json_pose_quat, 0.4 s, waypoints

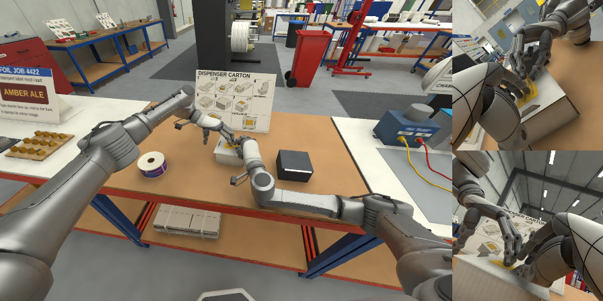R 658 -107 948, 79 21 -58, 60 -11 79, 5, tips 17 40 134, 27 62 136, 8 61 138, -11 47 61. L 710 -35 923, -11 -32 -94, 31 89 -34, 104, tips 6 31 123, 25 -101 135, 6 -101 135, -11 -102 132. Base. Camera 139 -8 1427, 72 -7 -69, -9 -100 0
{"right": {"position": [0.658, -0.107, 0.948], "rotation": [0.230, 0.630, 0.625, 0.399], "gripper": 0.005, "thumb": [0.017, 0.040, 0.134], "index": [0.027, 0.062, 0.136], "middle": [0.008, 0.061, 0.138], "ring": [-0.011, 0.047, 0.061]}, "left": {"position": [0.710, -0.035, 0.923], "rotation": [0.029, -0.166, -0.971, 0.170], "gripper": 0.104, "thumb": [0.006, 0.031, 0.123], "index": [0.025, -0.101, 0.135], "middle": [0.006, -0.101, 0.135], "ring": [-0.011, -0.102, 0.132]}, "base": [0.000, 0.000, 0.000]}

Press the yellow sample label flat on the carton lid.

{"right": {"position": [0.658, -0.108, 0.948], "rotation": [0.232, 0.633, 0.622, 0.398], "gripper": 0.004, "thumb": [0.018, 0.041, 0.134], "middle": [0.008, 0.062, 0.138], "ring": [-0.011, 0.046, 0.062]}, "left": {"position": [0.709, -0.036, 0.919], "rotation": [0.029, -0.166, -0.971, 0.168], "thumb": [0.006, 0.032, 0.123], "index": [0.025, -0.100, 0.136], "middle": [0.007, -0.099, 0.136]}}
